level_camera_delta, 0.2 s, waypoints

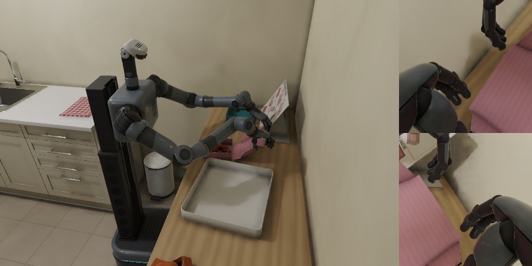R 320 884 1273, 14 99 5, 92 -15 36, 53, tips 16 12 124, 27 82 125, 6 82 124, -16 83 121. L 342 883 1438, 13 99 -8, -81 16 56, 55, tips 16 -11 124, 27 -82 125, 6 -82 125, -16 -82 121. Base. Camera 1851, -1 53 85, 100 3 0

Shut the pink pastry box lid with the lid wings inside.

R492488522500499499501t501500500i500501500m500500500r500500500 L487488481500501501499t501499500i500500500m500500500r500500500 B500500500
